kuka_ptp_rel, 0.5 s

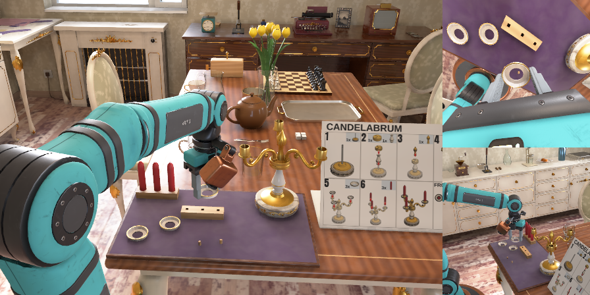R joints 40 -14 119 0 76 120, 400 -282 151, 0 0 -100, 35 -94 0, 55. Camera -440 -2 730, 83 -31 -46, -35 -94 0

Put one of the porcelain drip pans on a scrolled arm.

PTP_REL {A1 8.32, A2 4.37, A3 -14.67, A4 -0.02, A5 10.31, A6 -8.31}
GRIP(45.1)
